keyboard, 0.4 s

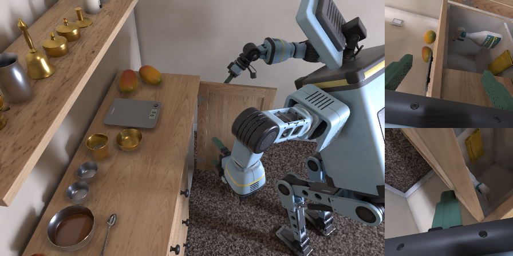R 161 933 1247, -57 80 -19, -33 -43 -84, 0. L 87 901 776, -41 10 91, 5 99 -9, 110. Camera 1687, 0 71 71, 100 0 0

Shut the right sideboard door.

R> a4 s21 e2 j1
